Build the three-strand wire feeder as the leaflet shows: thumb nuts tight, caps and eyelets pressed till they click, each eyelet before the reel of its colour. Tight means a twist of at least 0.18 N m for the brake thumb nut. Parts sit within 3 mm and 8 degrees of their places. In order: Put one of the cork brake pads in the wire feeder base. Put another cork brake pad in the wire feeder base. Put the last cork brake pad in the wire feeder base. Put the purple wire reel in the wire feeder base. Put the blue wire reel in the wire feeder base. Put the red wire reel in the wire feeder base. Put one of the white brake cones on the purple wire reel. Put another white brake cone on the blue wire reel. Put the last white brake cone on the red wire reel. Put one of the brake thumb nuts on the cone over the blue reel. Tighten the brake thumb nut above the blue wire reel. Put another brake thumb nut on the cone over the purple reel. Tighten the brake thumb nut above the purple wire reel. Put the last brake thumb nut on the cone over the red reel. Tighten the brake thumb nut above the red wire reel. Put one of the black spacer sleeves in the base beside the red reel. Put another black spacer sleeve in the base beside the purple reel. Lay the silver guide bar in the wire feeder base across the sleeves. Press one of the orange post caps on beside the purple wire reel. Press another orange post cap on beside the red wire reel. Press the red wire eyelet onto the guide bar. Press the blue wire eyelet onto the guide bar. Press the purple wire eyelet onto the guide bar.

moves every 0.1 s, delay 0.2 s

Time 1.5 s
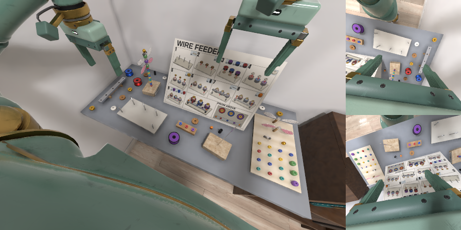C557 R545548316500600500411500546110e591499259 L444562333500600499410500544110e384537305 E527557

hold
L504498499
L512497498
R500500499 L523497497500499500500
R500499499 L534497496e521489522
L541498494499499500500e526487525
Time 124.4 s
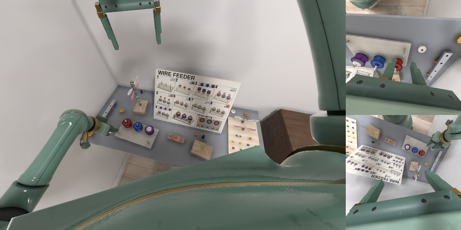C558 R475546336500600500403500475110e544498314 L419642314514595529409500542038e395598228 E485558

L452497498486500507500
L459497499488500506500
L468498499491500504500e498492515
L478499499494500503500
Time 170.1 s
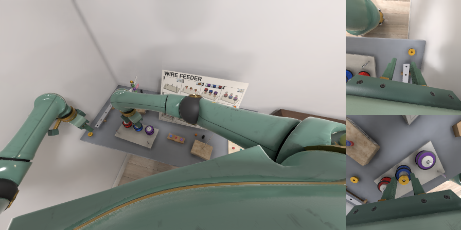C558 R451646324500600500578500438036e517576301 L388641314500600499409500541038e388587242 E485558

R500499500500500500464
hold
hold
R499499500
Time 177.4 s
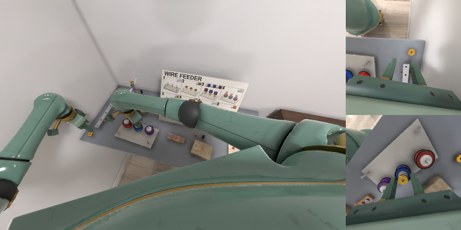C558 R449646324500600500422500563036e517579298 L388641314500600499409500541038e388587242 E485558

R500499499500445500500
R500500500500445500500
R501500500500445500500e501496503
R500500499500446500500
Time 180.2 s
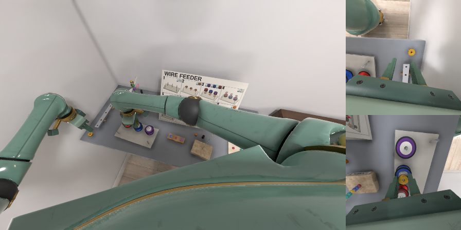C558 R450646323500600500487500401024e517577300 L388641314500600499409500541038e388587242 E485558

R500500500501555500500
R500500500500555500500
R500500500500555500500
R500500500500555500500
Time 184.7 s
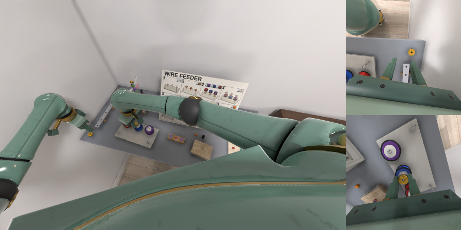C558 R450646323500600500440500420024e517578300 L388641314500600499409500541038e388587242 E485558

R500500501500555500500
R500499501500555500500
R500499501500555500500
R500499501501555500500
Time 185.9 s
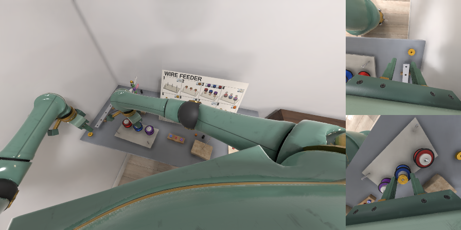C558 R449646324501600500431500573036e517579298 L388641314500600499409500541038e388587242 E485558

R500499500500446500500
R500499499500445500500
R501500499500445500500
R501500500500445500500
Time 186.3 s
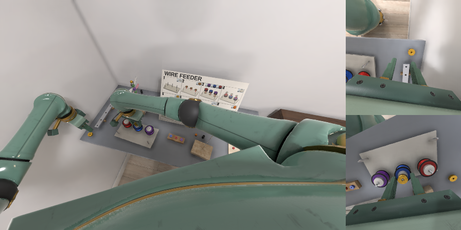C558 R449646323500600500404500527036e517578299 L388641314500600499409500541038e388587242 E485558

R501499500500446500500
R500499500500445500500e499495503
R500500499500445500500
R500499499500445500500
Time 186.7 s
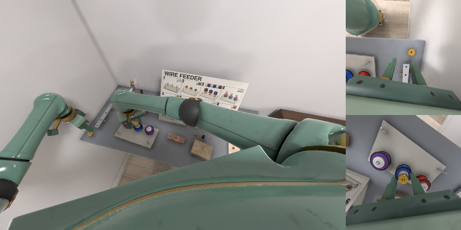C558 R450646323500600501415500447036e518578299 L388641314500600499409500541038e388587242 E485558

R500500499500446499500
R500500500500445499500
R500499499500445500500
R501499500500445500500
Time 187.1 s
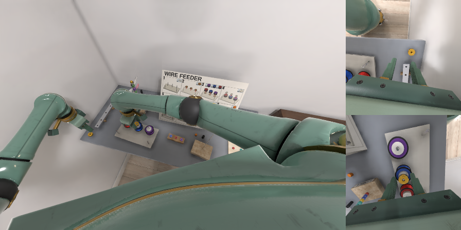C558 R450646323500600500482500402036e517577300 L388641314500600499409500541038e388587242 E485558

R501500500500445500500
R500500500500449500500
R500500500500468500500
hold
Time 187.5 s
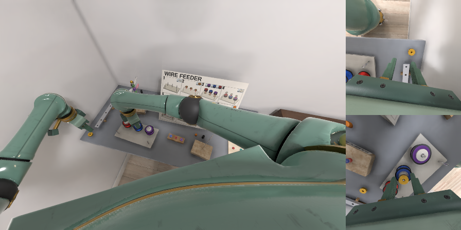C558 R451646323500600500560500420036e517577300 L388641314500600499409500541038e388587242 E485558

R500499499500498500500
R500499499500500500464
hold
hold
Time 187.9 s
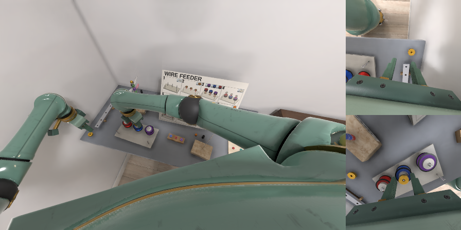C558 R451646324500600500581500441036e517577300 L388641314500600499409500541038e388587242 E485558

hold
hold
hold
hold
hold
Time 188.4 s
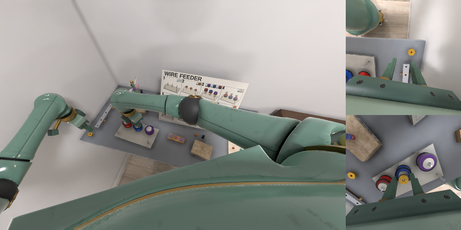C558 R451646323500600500580500441025e517577300 L388641314500600499409500541038e388587242 E485558

R500500500500504500500
R500500501500523500500e501498502
R500500501500543500500
R500500501500553500500
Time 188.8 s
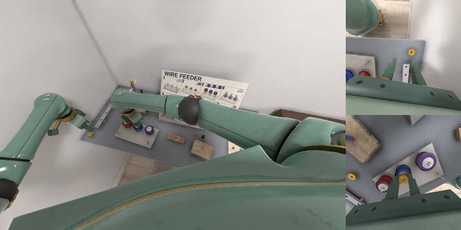C558 R451646323500600500576500435024e517577300 L388641314500600499409500541038e388587242 E485558

R500500501500555500500
R500500501500556500500
R500500501501555500500
R500499501501555500500e500499500
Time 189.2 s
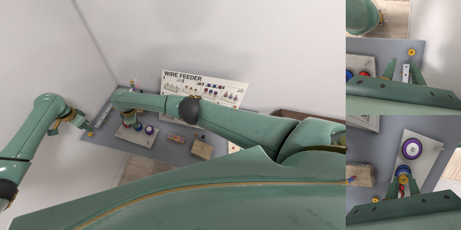C558 R451646323500600500508500400024e517577300 L388641314500600499409500541038e388587242 E485558

R500499500500555500500
R500499500500555500500
R500499500500556500500
R500499500500555500500
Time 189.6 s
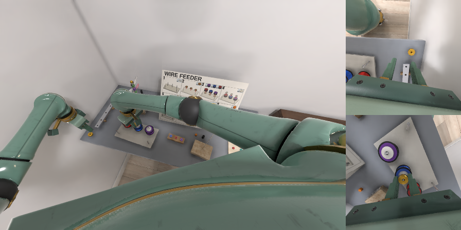C558 R450646323500600500432500427024e517577300 L388641314500600499409500541038e388587242 E485558

R500499500500555500500
R500499500500555500500e500500500
R500499500500555500500
R500499500500555500500
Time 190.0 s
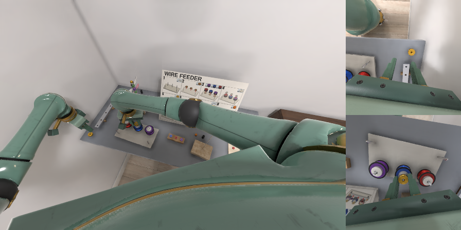C558 R450646323500600500400500501024e517579299 L388641314500600499409500541038e388587242 E485558

R501499500500551500515
R501499500500532500512
R501500500
hold
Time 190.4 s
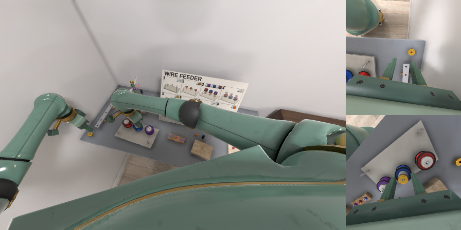C558 R450646324500600500428500570039e517579298 L388641314500600499409500541038e388587242 E485558

R500500500500496500500
R500500500500477500500
R500500499500456500500
R500499499500447500500
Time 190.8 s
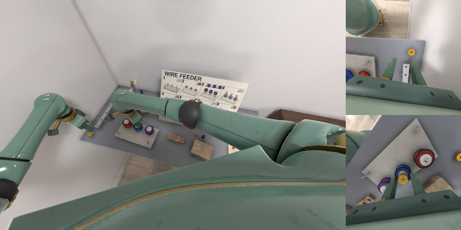C558 R450646324500600500430500571036e517579298 L388641314500600499409500541038e388587242 E485558

R501499500500445500500e501496504
R501499500500445500500
R500500500500446500500
R500500499500446500500
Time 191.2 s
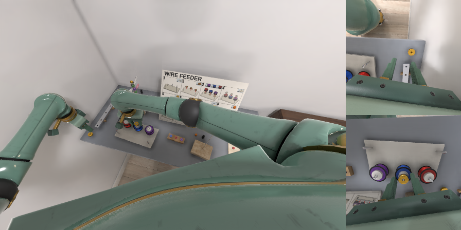C558 R450646323500600500400500495036e517578299 L388641314500600499409500541038e388587242 E485558

R500499499500445500500
R500499500500445500500
R500499500500445500500
R500499500500445500500e501496504
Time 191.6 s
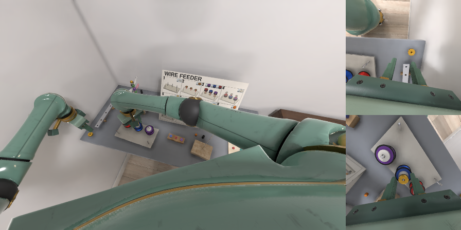C558 R450646323500600500436500423036e517578300 L388641314500600499409500541038e388587242 E485558

R501499500500445500500
R501500500500446500500
R500500499500446500500
R500499500500445500500
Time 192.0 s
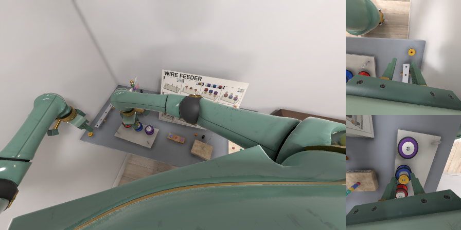C558 R451646323500600500513500401036e518576301 L388641314500600499409500541038e388587242 E485558

R500499500500449500500
R500500500500468500500
hold
hold
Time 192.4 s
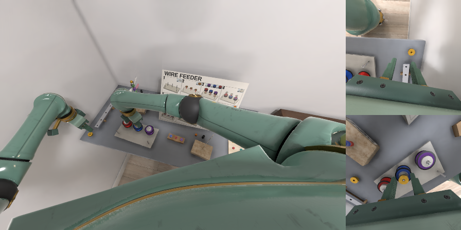C558 R451646324500600500578500437036e517576301 L388641314500600499409500541038e388587242 E485558

R500499500500500500464
hold
R500499500
hold
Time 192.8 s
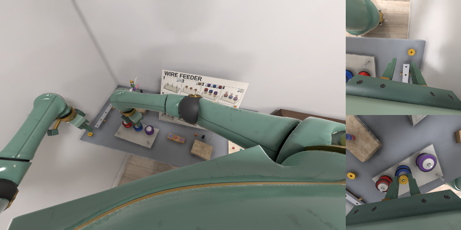C558 R451646324500600500581500441025e517576301 L388641314500600499409500541038e388587242 E485558

R500499500500504500500
R500499500501523500500
R500499500501544500500
R500499500500553501500e501499501
R500499500500555501500
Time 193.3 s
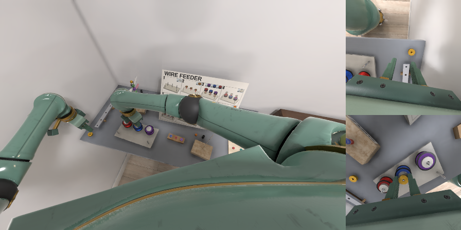C558 R451646324500600500571500430024e517576301 L388641314500600499409500541038e388587242 E485558

R500499500500555500500
R499499500500555500500
R499499500500555500500
R499499501501555500500
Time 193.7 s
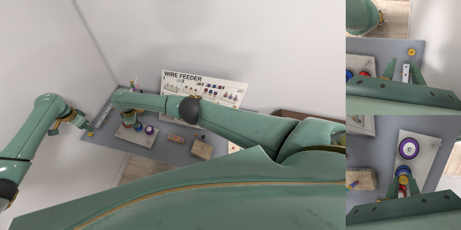C558 R451646323500600500498500400024e517577300 L388641314500600499409500541038e388587242 E485558

R499499501501555500500e500500501
R500499501501555500500
R500499501501555500500
R500499501500555500500
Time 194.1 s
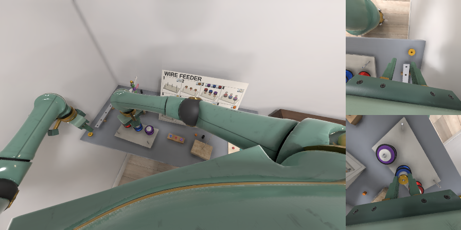C558 R450646323500600500425500434024e517577300 L388641314500600499409500541038e388587242 E485558

R500499501500555500500
R500499501501555500500
R500499501501555500500e500500499
R501499501500551500514
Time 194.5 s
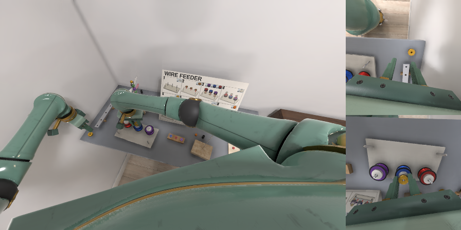C558 R450646323500600500401500511024e517578299 L388641314500600499409500541038e388587242 E485558

R501499501500532500512
R501499501501512500500
hold
hold
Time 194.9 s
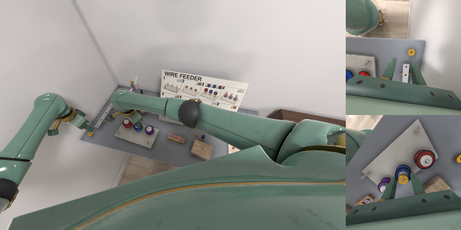C558 R449646324500600500428500570037e517579298 L388641314500600499409500541038e388587242 E485558

hold
R501500500500476500500
R501500500500453500500
R500499500500446500500
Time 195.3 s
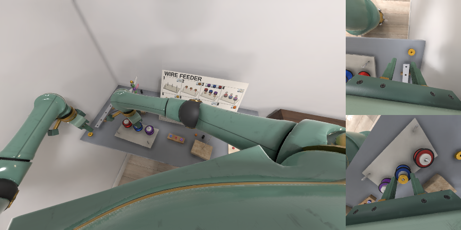C558 R449646324500600500432500573036e517579298 L388641314500600499409500541038e388587242 E485558

R500499500500446499500
R500499499500445499500
R500500499500445500500
R500500500499445500500e501496504
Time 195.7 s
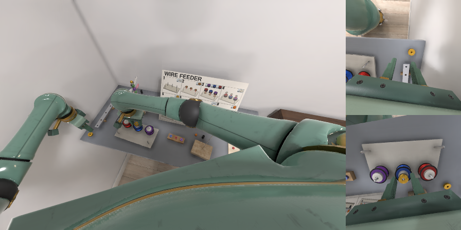C558 R450646323500600501400500506036e517579299 L388641314500600499409500541038e388587242 E485558

R500500500500446500500
R500500500500445500500
R500499499500445500500
R500499499500446500500
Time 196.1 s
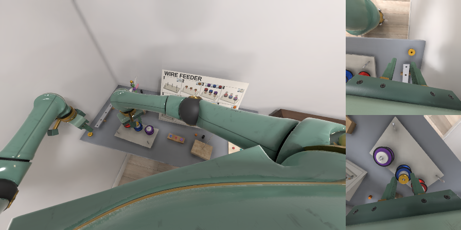C558 R450646323500600501428500431036e517577300 L388641314500600499409500541038e388587242 E485558

R500499500500446500500
R500500500500445500500
R500500500500445500500
R500500499500445500500e499495502
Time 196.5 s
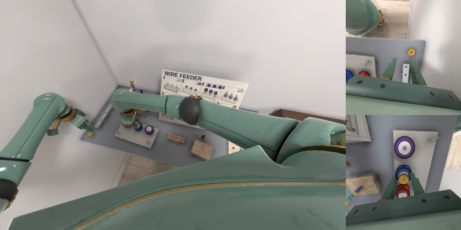C558 R451646323500600500503500400036e517577300 L388641314500600499409500541038e388587242 E485558

R500499499500449500500
R501499500500468500500
hold
hold
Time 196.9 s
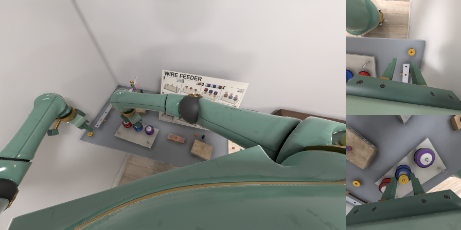C558 R451646323500600500574500433036e517576301 L388641314500600499409500541038e388587242 E485558

R500499500500500500464
hold
hold
hold
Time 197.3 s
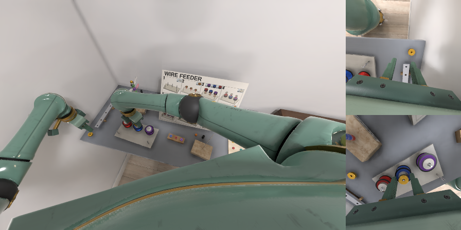C558 R451646324500600500581500441025e517576301 L388641314500600499409500541038e388587242 E485558

R500500500501504500500
R500500500501523500500
R500500500500544500500
R500499500500553500500
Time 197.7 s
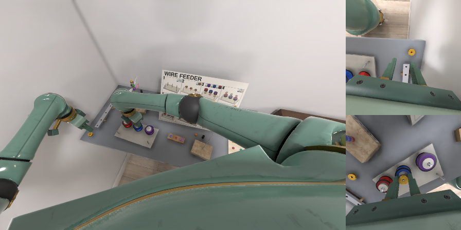C558 R451646324500600500576500436024e517576301 L388641314500600499409500541038e388587242 E485558

R499499500500555500500
R499499500500555500500
R499499500500555501500
R499499500501555501500e502500501
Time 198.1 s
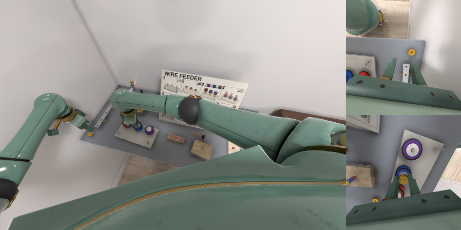C558 R451646323501600500508500400024e517577300 L388641314500600499409500541038e388587242 E485558

R499499500501556500500
R500499501500555500500
R500499501500555501500
R500499501501555500500
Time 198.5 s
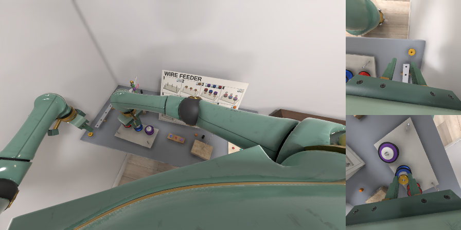C558 R450646323501600500432500427024e517577300 L388641314500600499409500541038e388587242 E485558

R500499501501556500500
R500499501501555500500e501501501
R500499501500555500500
R500499501500555500500
